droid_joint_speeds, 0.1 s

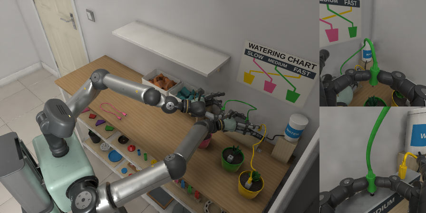R joints 105 17 -120 58 -25 -48 -136, 934 -230 168, 95 -32 -6, -32 -95 1, 7, tips 0 -15 129, 23 78 145, 0 10 131, -23 77 145. L joints 132 -4 -108 72 -29 -19 -126, 711 -245 371, 83 -54 -14, -55 -84 0, 7, tips 0 15 129, 23 -77 145, 0 -10 131, -23 -78 145. Torso joints 508. Base. Camera 86 -764 1107, 38 63 -68, 85 -53 -3

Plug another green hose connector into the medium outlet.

[0.00, 0.02, -0.01, 0.04, 0.00, -0.03, 0.01, 1.00, 0.000, 0.000, 0.000, 0.000, 0.000, 0.000, 0.000, 0.000, 0.000, 0.000, 0.000, 0.000, 0.00, 0.00, 0.00, 0.00, 0.00, 0.00, 0.00, 1.00, 0.000, 0.000, 0.000, 0.000, 0.000, 0.000, 0.000, 0.000, 0.000, 0.000, 0.000, 0.000, 0.000, 0.000, 0.000, 0.00]
